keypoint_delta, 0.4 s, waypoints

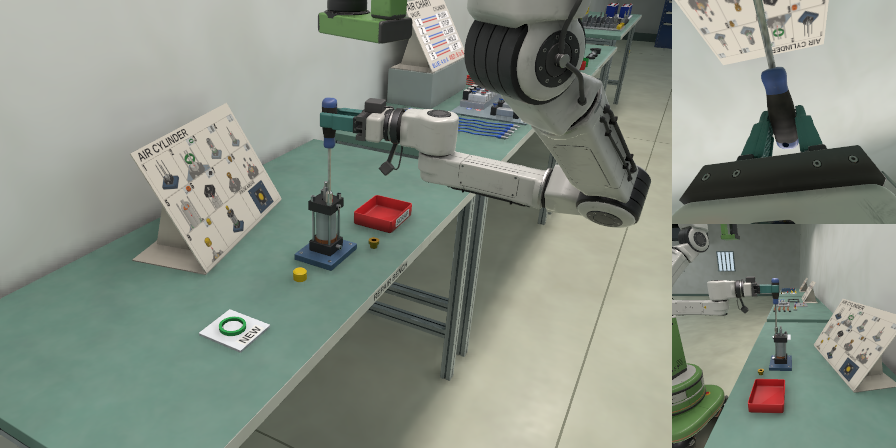R -11 345 1168, -93 -1 36, -36 0 -93, 33. Base. Camera 684, 0 45 89, 100 -1 0

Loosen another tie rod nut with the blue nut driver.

R507502534467502402502502460 B500500500
